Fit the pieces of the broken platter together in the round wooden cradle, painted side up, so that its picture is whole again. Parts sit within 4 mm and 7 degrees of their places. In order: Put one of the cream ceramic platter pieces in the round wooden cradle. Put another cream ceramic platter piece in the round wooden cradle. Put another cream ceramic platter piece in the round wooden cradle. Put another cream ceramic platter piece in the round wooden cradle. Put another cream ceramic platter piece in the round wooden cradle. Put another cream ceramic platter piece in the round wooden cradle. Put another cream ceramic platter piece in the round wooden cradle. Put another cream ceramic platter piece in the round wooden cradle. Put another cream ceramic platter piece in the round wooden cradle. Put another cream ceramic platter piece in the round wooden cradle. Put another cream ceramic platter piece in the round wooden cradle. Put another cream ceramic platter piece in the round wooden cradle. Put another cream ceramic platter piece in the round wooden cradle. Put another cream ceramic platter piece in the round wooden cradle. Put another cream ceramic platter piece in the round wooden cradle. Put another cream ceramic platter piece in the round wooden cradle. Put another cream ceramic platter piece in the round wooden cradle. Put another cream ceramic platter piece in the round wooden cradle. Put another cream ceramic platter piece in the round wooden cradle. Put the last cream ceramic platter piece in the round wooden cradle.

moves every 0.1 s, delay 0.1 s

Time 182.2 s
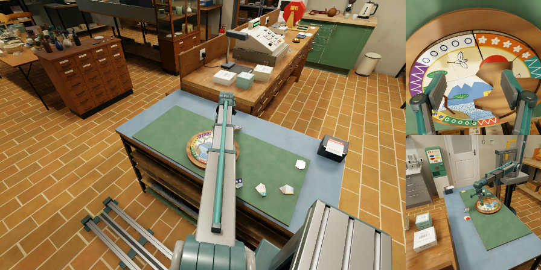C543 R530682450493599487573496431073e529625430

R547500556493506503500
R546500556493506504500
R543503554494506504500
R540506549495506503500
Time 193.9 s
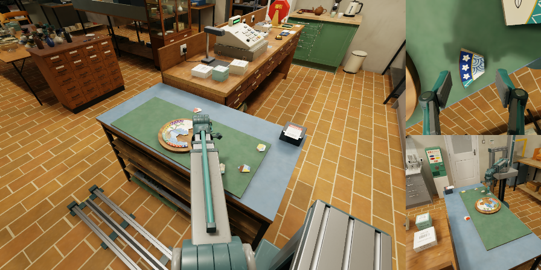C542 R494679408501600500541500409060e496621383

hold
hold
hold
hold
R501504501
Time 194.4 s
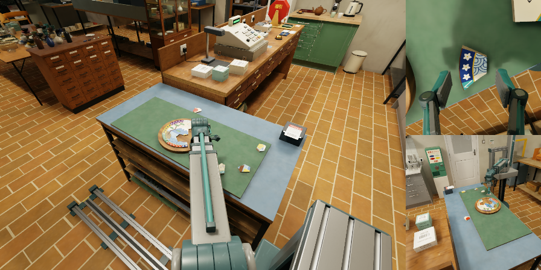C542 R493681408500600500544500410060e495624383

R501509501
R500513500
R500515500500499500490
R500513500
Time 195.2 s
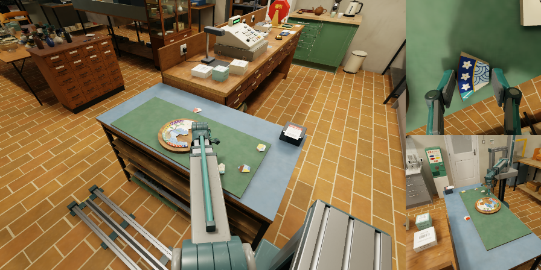C542 R493687408499600500544500410050e495629383

R500500500500500500486
hold
hold
hold
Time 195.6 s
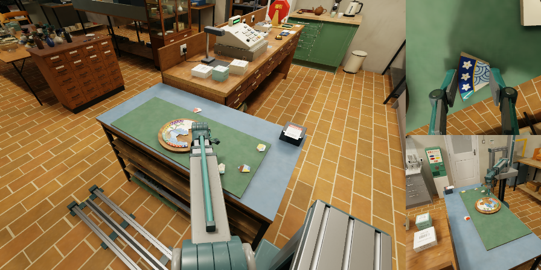C542 R493687408499600500544500410043e495629383

hold
R500500500500500500493
R500500500500500500504
hold
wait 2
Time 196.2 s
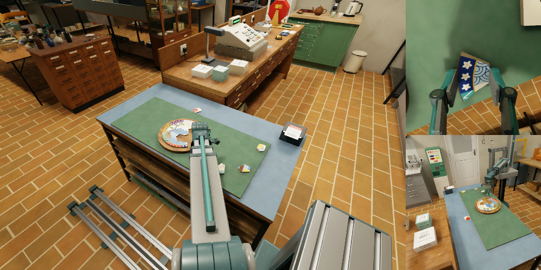C542 R493687408499600500544500410042e495629383

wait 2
R500496500
R500491500
R500482500
R500475501500497500500
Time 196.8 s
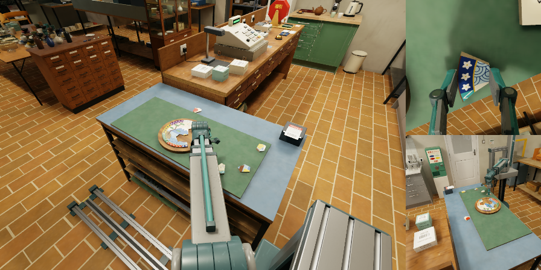C542 R493686408499600500544500410042e495628383

R499475504500490500500
R498480507500481500500
R496489511500470500500
R495495515500461500500
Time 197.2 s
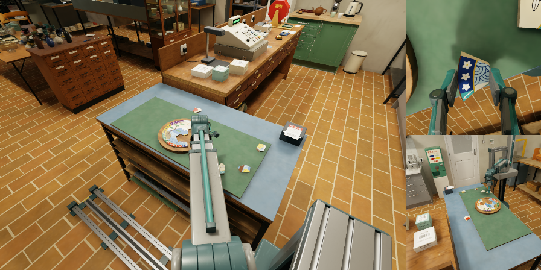C542 R492678410499600500556500417042e495622384

R494499517500454500500
R494499519500451500500
R494500519500450500500
R494500519501449500500
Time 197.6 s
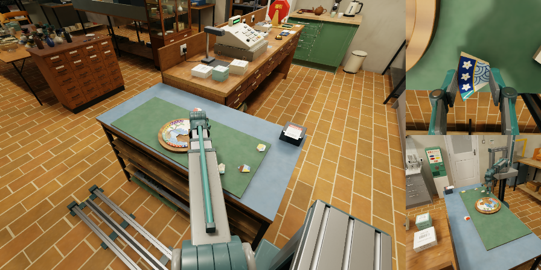C542 R491677415500600499590500457042e493621390

R493500519501449500500
R493500518500449500500
R493500519500449500500
R494500519500449500500
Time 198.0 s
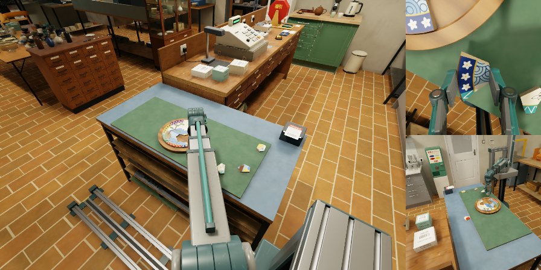C542 R488677422500600500599500515042e491621396

R494500519500449500500
R494500518500449500500
R494500518500449500500
R494500519500449500500
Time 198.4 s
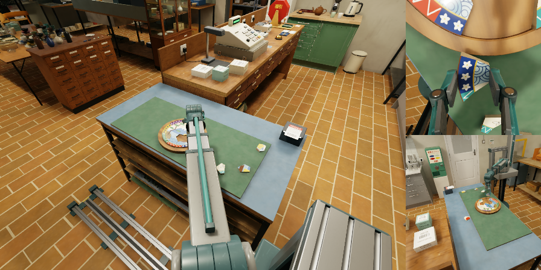C542 R486677428500600500573500568042e489621403

R494499519500449500500
R494499519500449500500
R494500519500449500500
R493500519501449500500
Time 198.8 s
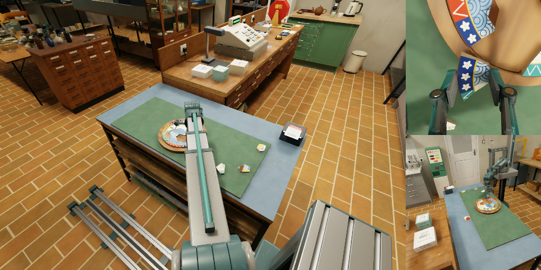C542 R484677434500600499529500596042e487621409

R493500519501449500500
R494500518500450500500
R495501516500455500500
R495503514500462500500
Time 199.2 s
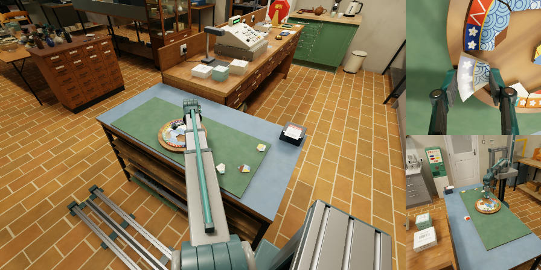C542 R482677441501600500464500593042e485621415

R496504509500474500500
R498504506500484500500
hold
hold
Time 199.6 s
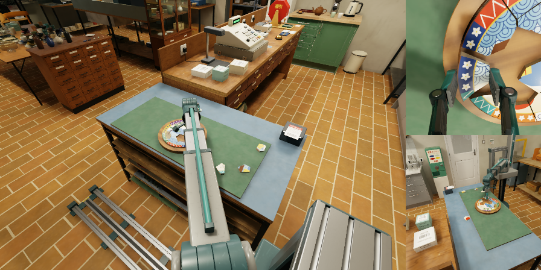C542 R481679444501600500437500578042e484622419

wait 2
R500501500
R499503499
R499504499
R499505500
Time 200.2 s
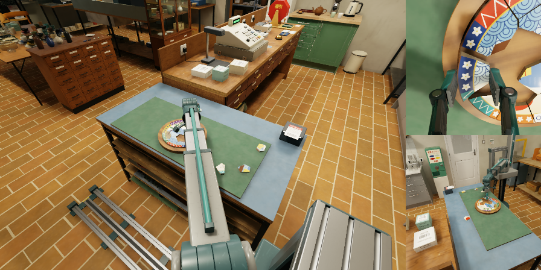C542 R481679444500600500437500577042e484622419

R500505500
R500505500
R500505500
R500505500
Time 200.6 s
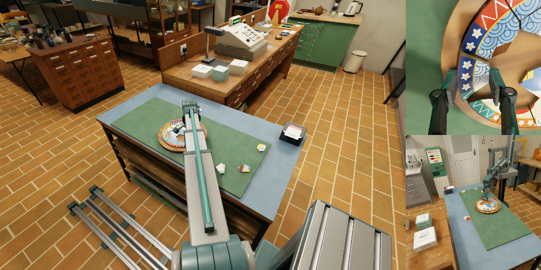C542 R481681444500600500437500577042e484624419

R500505499
R500504498
R500503497
hold
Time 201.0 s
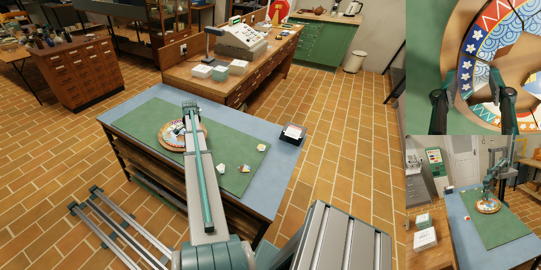C542 R481683444500600500437500577042e484625419

R500501499500500500515
R500500499500500500507
hold
R500500500
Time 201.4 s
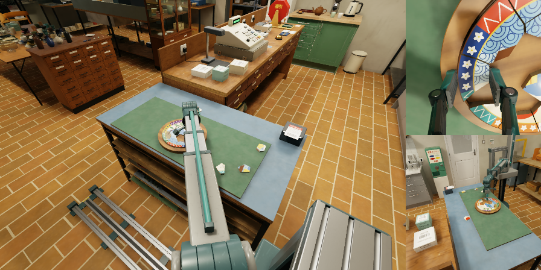C542 R481683443500600500437500577047e484626418

hold
hold
hold
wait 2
R500496500
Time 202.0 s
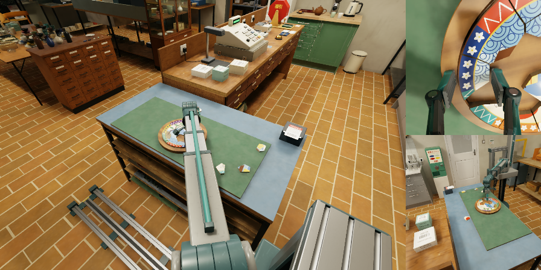C542 R481683443500600500437500577050e484625418

R500491500
R501485500
R502481498500502500513
R505484495500509500500
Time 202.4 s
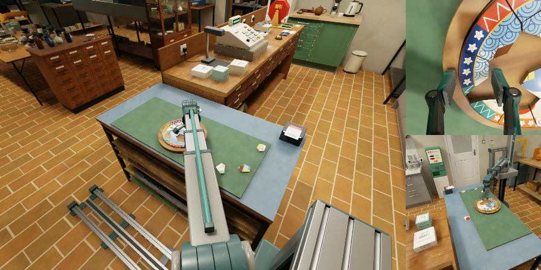C542 R481680443500600501437500577050e484623418

R510491490499517500500
R516497484499528500500
R521499479500537500500
R524499475500543500500
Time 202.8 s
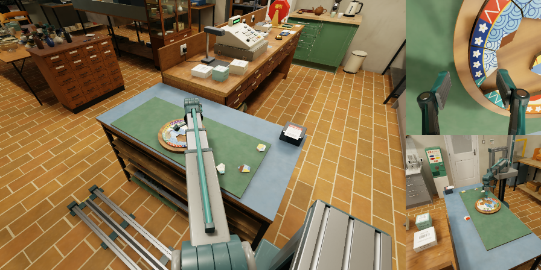C542 R484677440500600500455500589063e486620416

R526499474500546500500
R526500473500547500500
R526500473500547500500
R526500473500547500500
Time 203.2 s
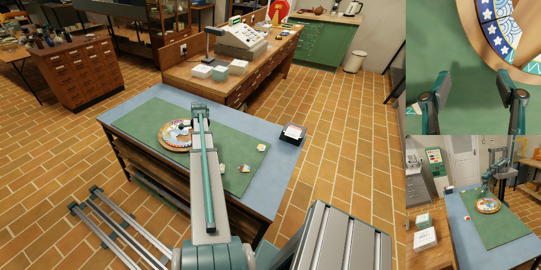C542 R493676431500600500507500600062e494620407

R526500473500547500500
R527500473500547500500
R527500473500547500500
R527500474499547500500
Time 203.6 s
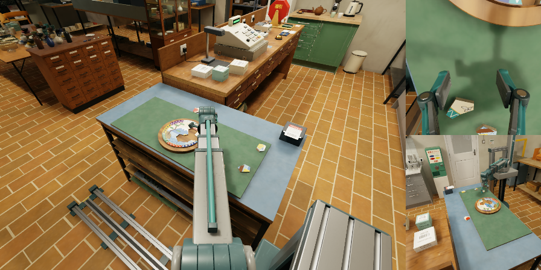C542 R502676421500600500559500581062e501620397

R526500474499547500500
R526500474499547500500
R526500473500547499500
R525501474500545499500
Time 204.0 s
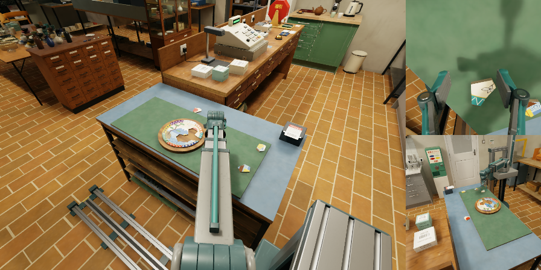C542 R510676414499600500590501544062e509620389

R523504476500541499500
R518509482500532500500
R513513487500523500500
R507513493500513500500
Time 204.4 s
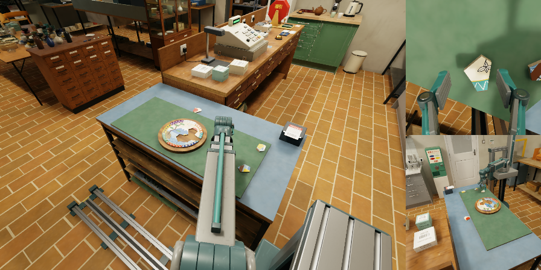C542 R519678405500600500600500494062e515621381

R503511497
hold
hold
hold
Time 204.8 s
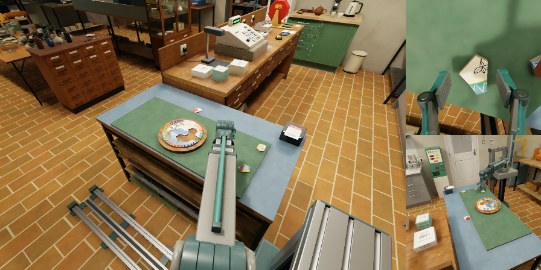C542 R520682404500600500599500485063e516624379

hold
hold
hold
R499500500
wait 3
R500504500
R500509500
R500513500
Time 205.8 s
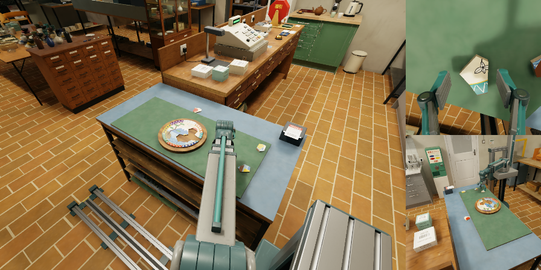C542 R519682404500600500599500486062e516624379

R500515499500500500491
R499512499
R500509500
R500505500
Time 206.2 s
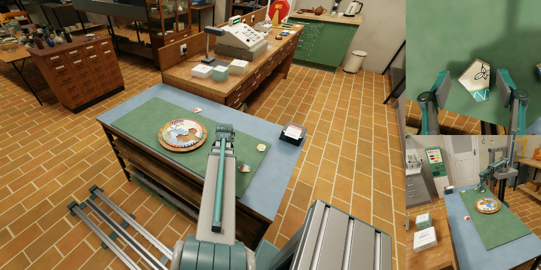C542 R519686404500600500599500486062e516628379

hold
hold
R500500500500500500486
hold
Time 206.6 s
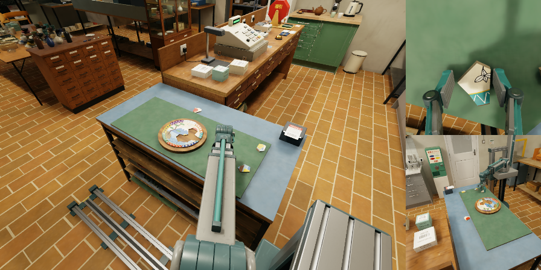C542 R519688404500600500599500486054e516629379

hold
hold
hold
R500500500500500500493
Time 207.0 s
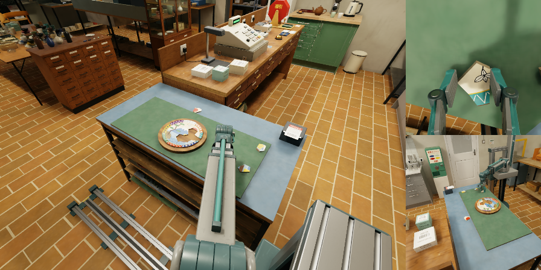C542 R519688404500600500599500486045e516629379

R500500500500500500504
hold
hold
hold
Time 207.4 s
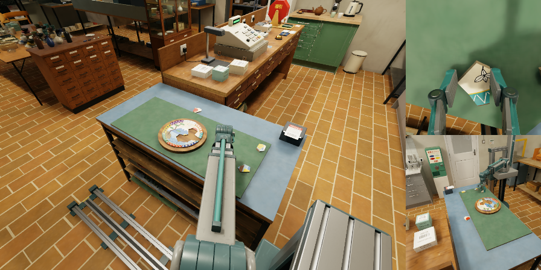C542 R519688404500600500599500486044e516629379

hold
R500496500
R499491500
R499482501
R497475503500499500500
R492475512500495500500
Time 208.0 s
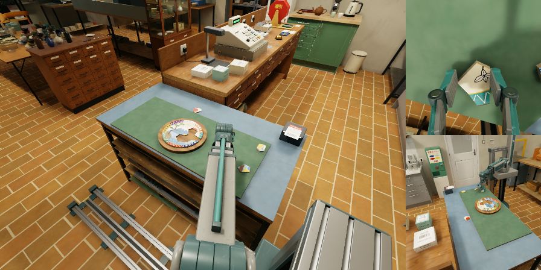C542 R519685404500600500599500486044e516627379

R484481521500489500500
R475489535500482500500
R467495545500477500500
R461499553500473500500
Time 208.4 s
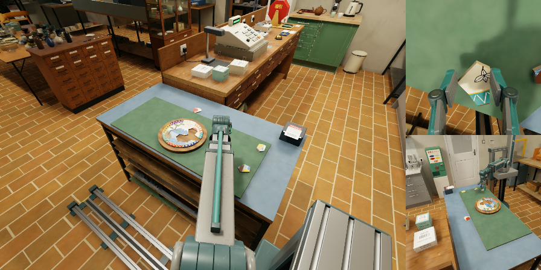C542 R515678410500600500600500496044e512621385

R459500557500472500500
R458500558500471501500
R458500557500471501500
R457500557500471501500
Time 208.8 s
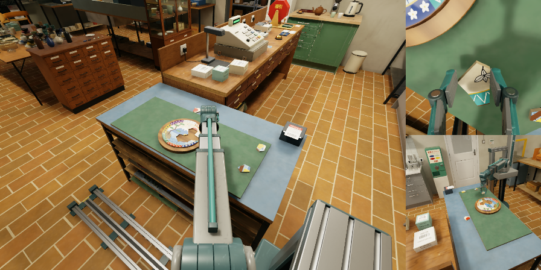C542 R502678428500600500596500528044e501621403

R458500556501471500500
R462502550501474500500
R469503542501478501500
R479504529500485501500
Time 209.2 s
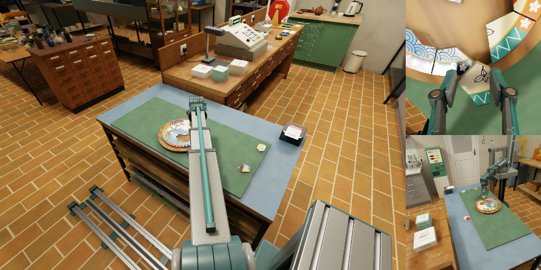C542 R489678445500600500583500555044e490621422

R487503517500491501500
R494502508
hold
hold
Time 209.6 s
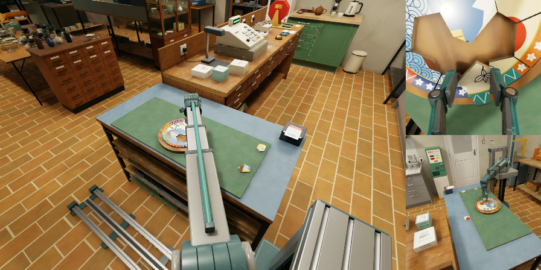C542 R482679455499600500572501569044e485622430

hold
R500501500
R500502500
R500504500
R500505500
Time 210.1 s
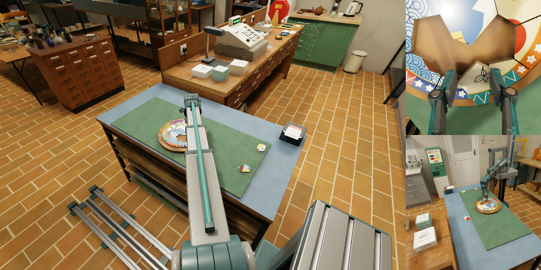C542 R481679455499600500572501569044e485622430

R500506499
R500506500
R500506500
R501505499
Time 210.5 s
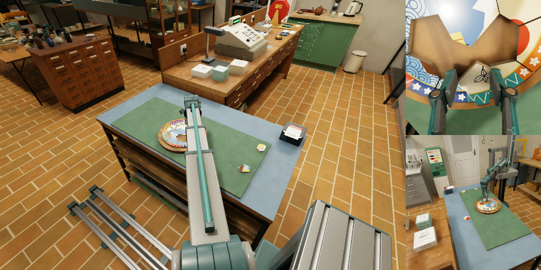C542 R481682455499600500572501569044e485624430

R502504499
hold
R502501499500500500515
R501501500500500500508
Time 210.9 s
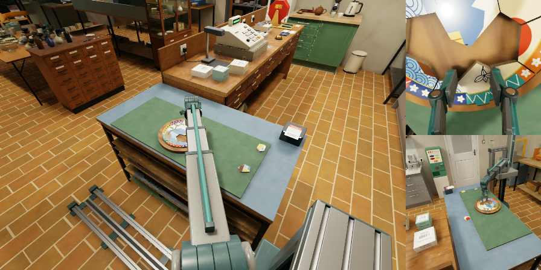C542 R482683455499600500572501569044e485625430

hold
hold
R500500500
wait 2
R500496500
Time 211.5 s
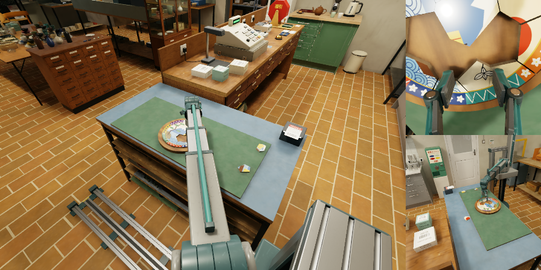C542 R482683455499600500572501569053e485625430

R500492500
R501485499
R504481497500501500527
R512484490500502499500
